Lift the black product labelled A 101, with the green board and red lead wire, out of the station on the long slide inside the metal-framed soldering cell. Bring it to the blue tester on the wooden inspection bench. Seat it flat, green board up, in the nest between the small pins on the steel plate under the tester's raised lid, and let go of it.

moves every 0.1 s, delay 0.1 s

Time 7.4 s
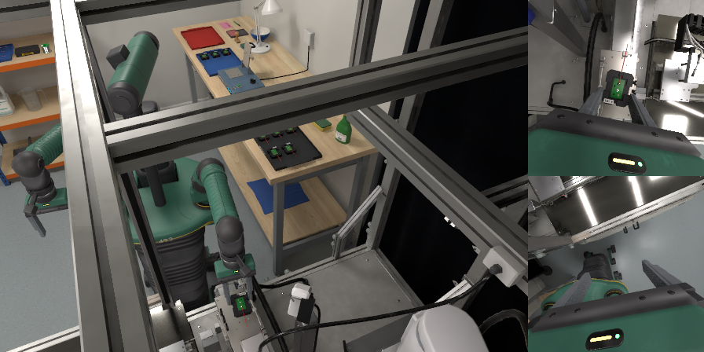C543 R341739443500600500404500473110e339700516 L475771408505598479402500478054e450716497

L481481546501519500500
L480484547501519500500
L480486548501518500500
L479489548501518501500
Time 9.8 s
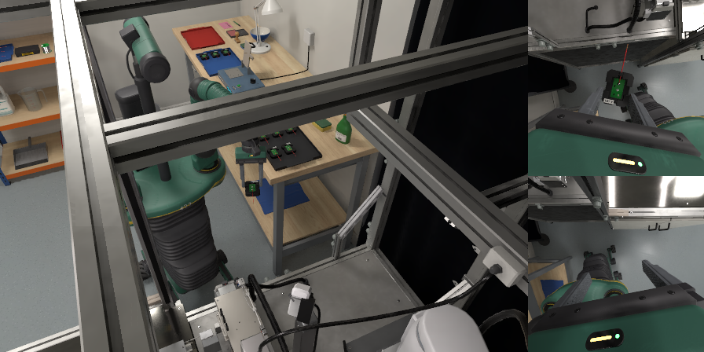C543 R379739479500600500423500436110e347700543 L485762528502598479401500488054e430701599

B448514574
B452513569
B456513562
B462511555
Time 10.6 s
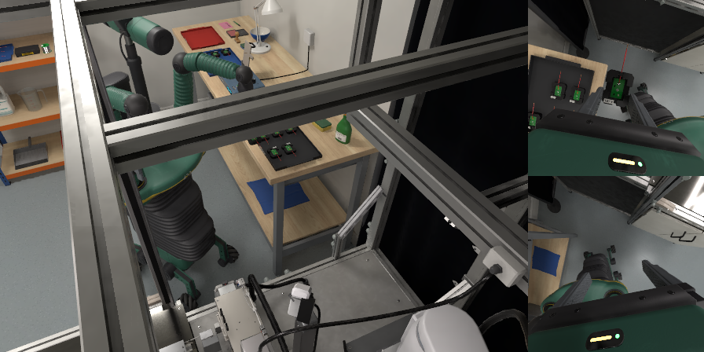C543 R396739516500600499448500414110e346700566 L481762597509598481410500456054e406701645

B496503506
B497507511
B494514521
B490522533
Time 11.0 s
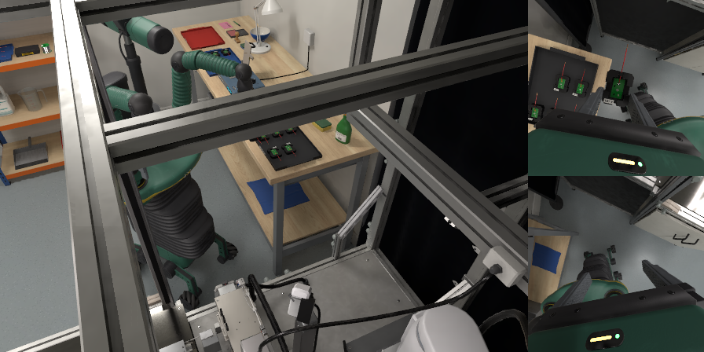C543 R400740518500600501451501413110e347700569 L481762603510598483412501453054e405701651

B487529543
B484535552
B480540561
B478543567
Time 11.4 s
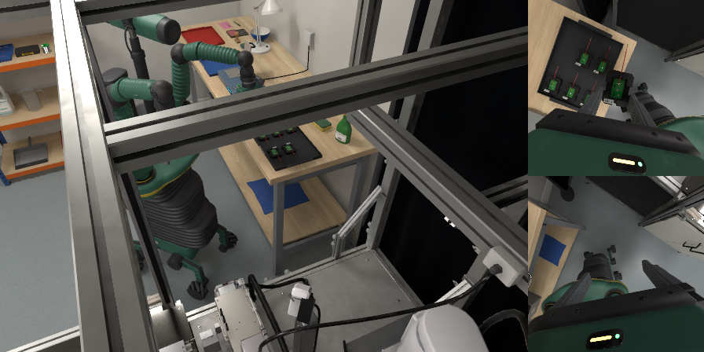C543 R416739544500600500466500406110e356700585 L483762640512598484420500440054e400701675

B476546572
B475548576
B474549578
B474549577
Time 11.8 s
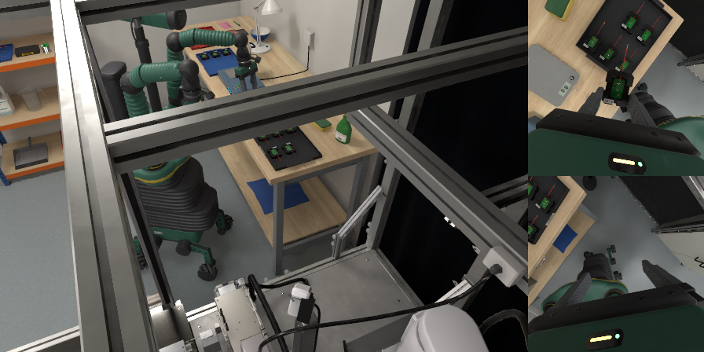C543 R431739582500600500488500401110e364700608 L475762692516598487436500423054e385701706

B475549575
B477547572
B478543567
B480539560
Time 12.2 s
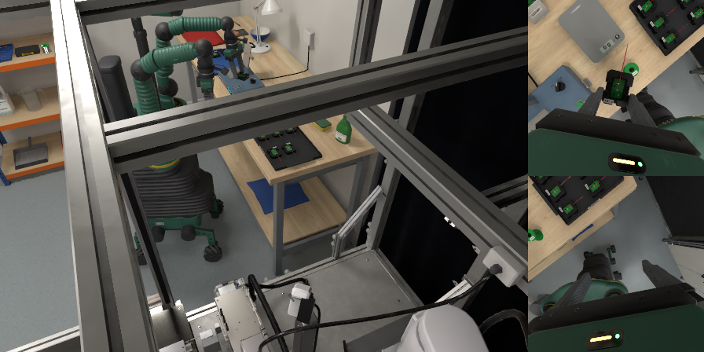C543 R437739623500600499510499401110e366700633 L456762739519598490454500411054e366701732

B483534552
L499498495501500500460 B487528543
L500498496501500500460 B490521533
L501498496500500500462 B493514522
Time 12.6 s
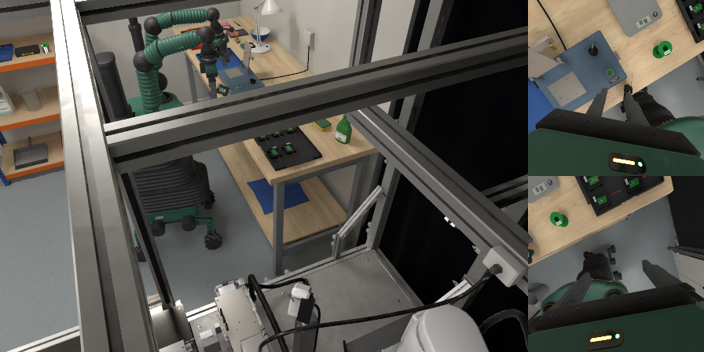C543 R436739648500600499523499403110e364700647 L439762765520598493467500406023e351701746

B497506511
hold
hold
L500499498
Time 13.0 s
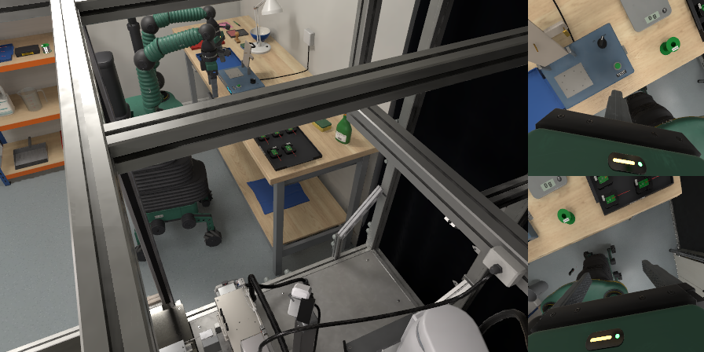C543 R437739650500600500525500403110e364700649 L437762767520598493469500405000e349701748

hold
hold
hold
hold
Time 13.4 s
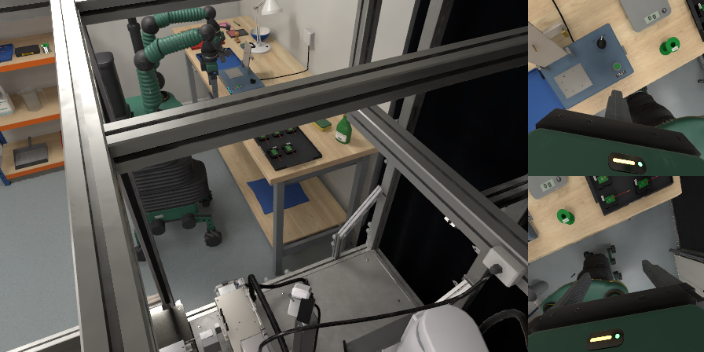C543 R436739650500600500525500403110e364700649 L436762768520598493469500405000e349701748

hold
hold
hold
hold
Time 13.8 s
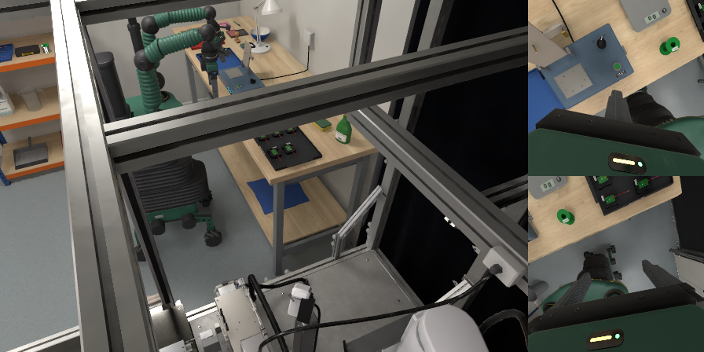C543 R436739650500600500525500403110e364700649 L436762767520598493469500405000e349701748

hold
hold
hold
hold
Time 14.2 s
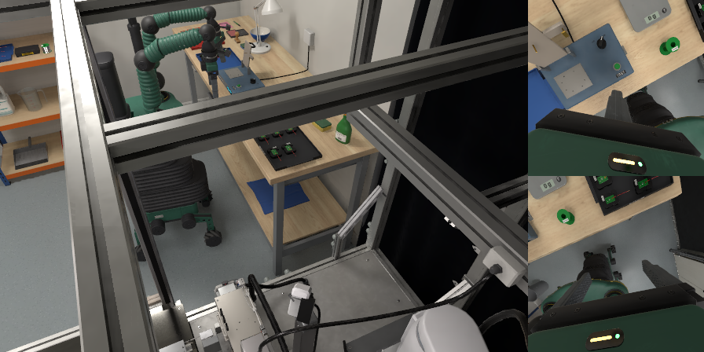C543 R436739650500600500525500403110e364700649 L437762767520598493469500405000e349701748

R499499498495505498500 L499499500500500500540
R500498497489510495500 L499499500500500500540
R500498497487512494500 L499498500500500500540
R500498497487511494500 L498498500500500500540
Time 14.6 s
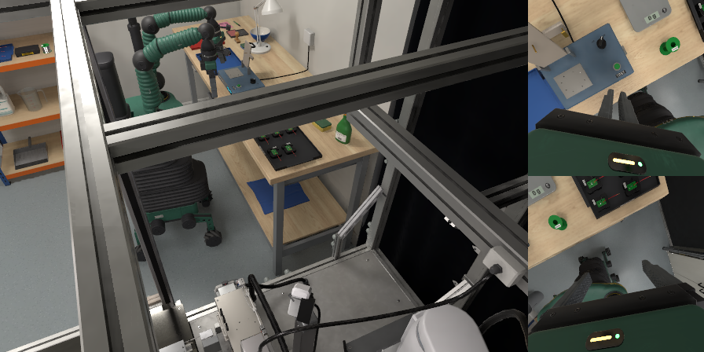C543 R437739649505599488514487402110e362700650 L437762767520598493469500405028e349701748

R499498498492507496500 L499499500500500500540
L499499500500500500540
R499499499500500500500 L499498499500500500534
L499498499
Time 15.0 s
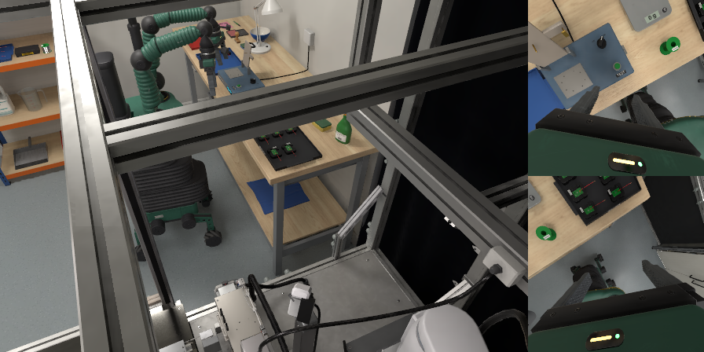C543 R437739649507598480507480402110e360701650 L436762767520598493469500405085e349701748

hold
hold
R499498500
R498498500
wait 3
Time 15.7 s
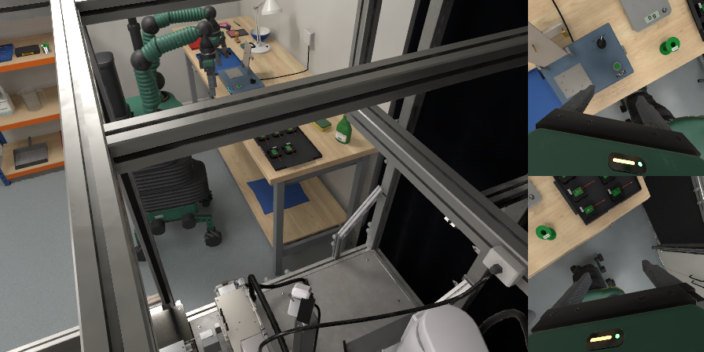C543 R437739648507598480507480402110e360701650 L436762767520598493469500405090e349701748

R509496507503498495500 L485503509502499507500
R519494515507495490500 L471507518505498514500
R523494519508494488500 L465509522506498518500
R524494519509494487500 L464509522506498519500
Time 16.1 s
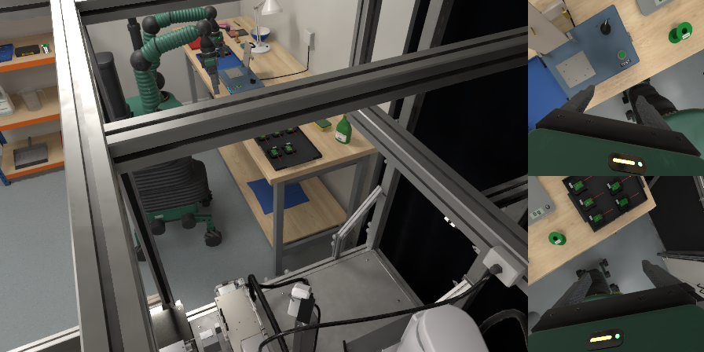C543 R443737653518598488511486402110e360701650 L427765773504600498471500404090e351701749

R524493519509494486500 L464508521506498519500
R524492519509494486500 L464508521506498519500
R523492519509495487500 L464507521506498520500
R522493518508495488500 L466506520505498518500
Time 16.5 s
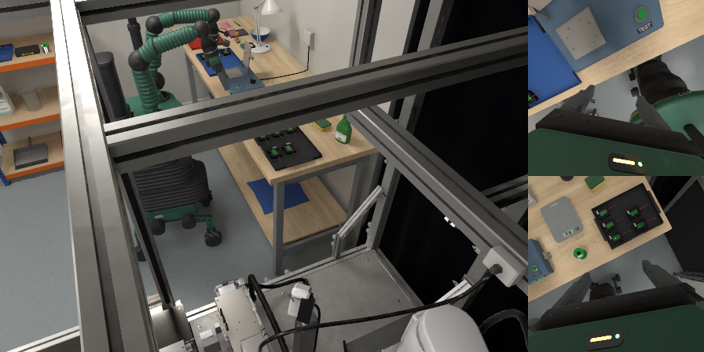C543 R453735662536593503517496402110e357701649 L413768782478597505474499404090e355702751

R514495512505496491500 L478504513504498512500
hold
hold
R499498499
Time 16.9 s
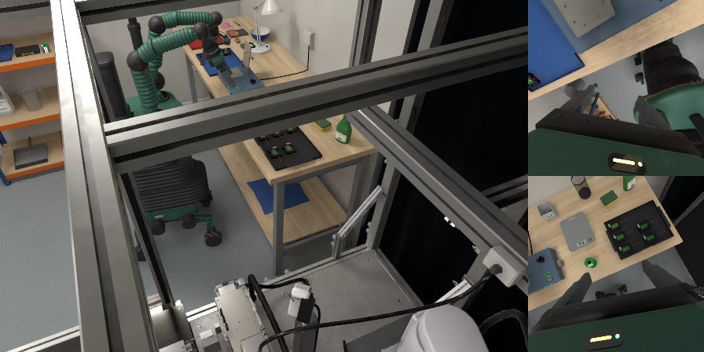C543 R457734665543590508520499402110e356701649 L407770785467594508475500403090e356702752

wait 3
L499499500
hold
hold
L499499500 B500501501
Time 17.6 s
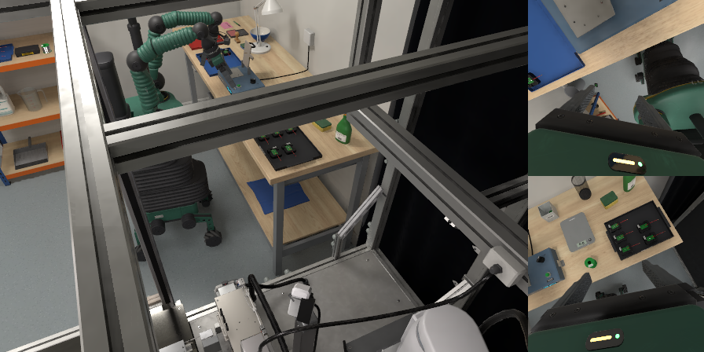C543 R457734665543590508520499402110e356701649 L407770785467594508475500403090e357703752

B499505505
B496513512
B493523520
B490533529
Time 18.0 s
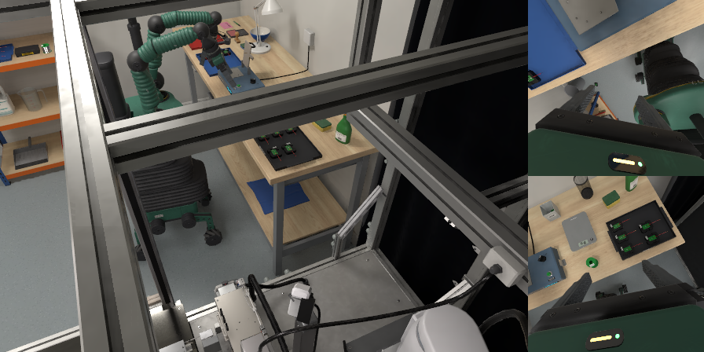C543 R456735672542590510524500403110e355701654 L402770791467594508479500402090e351703758

B488541537
B485547544
B482553550
B481557554
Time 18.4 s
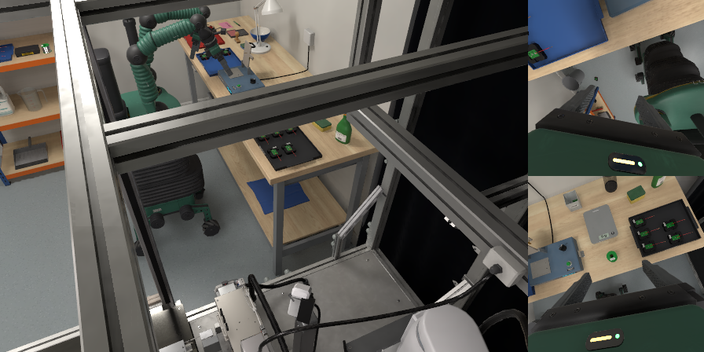C543 R447734702541590514534499406110e348701675 L380770814466594503490500401090e331703777

B480561557
B479563560
B478564560
B479562559
